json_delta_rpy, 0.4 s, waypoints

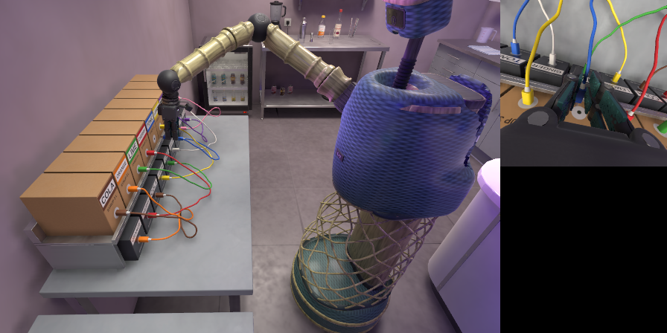R 848 -252 1044, 12 -1 -99, 14 99 0, 15. Base. Camera 673 779 1637, -12 -78 -61, -99 15 1

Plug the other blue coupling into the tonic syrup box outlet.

{"arm": {"position": {"x": 7.7, "y": 4.7, "z": -1.0}, "rotation": {"roll": -0.2, "pitch": -0.4, "yaw": 0.0}, "grip": 0.00}, "base": {"forward": -0.1, "left": 0.0, "turn_left": 0.0}}
